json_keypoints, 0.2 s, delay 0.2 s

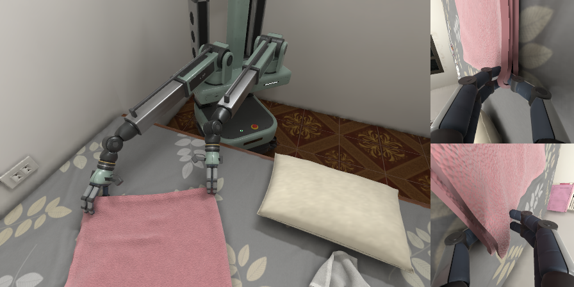R 561 -870 37, 63 -50 -59, 46 -37 81, 25, tips 0 -22 145, 12 19 147, -12 20 146. L 651 -441 37, 74 -32 -60, -55 23 -80, 1, tips 0 12 146, 12 -7 148, -12 -4 148. Camera 1067 -612 775, -63 28 -73, 39 92 1
{"right": {"points": [485.3, -809.1, 108.0, 550.7, -861.4, 19.1, 571.3, -878.0, 55.3], "thumb": [0.0, -22.3, 145.4], "index": [11.5, 19.4, 146.6], "middle": [-11.5, 19.8, 146.4]}, "left": {"points": [562.9, -402.6, 108.4, 645.8, -438.2, 28.6, 657.2, -443.0, 45.3], "thumb": [0.0, 12.3, 146.1], "index": [11.5, -7.1, 147.6], "middle": [-11.5, -4.0, 148.0]}}

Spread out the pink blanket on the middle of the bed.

{"right": {"points": [455.5, -839.1, 108.9, 516.0, -896.2, 18.7, 537.4, -916.4, 60.3], "thumb": [0.0, -26.3, 145.4], "index": [11.5, 24.9, 146.6], "middle": [-11.5, 24.9, 146.4]}, "left": {"points": [563.9, -400.6, 108.3, 647.0, -435.6, 28.5, 658.0, -440.3, 44.6], "thumb": [0.0, -18.8, 128.1], "index": [11.5, 17.3, 134.3], "middle": [-11.5, 21.3, 133.3]}}
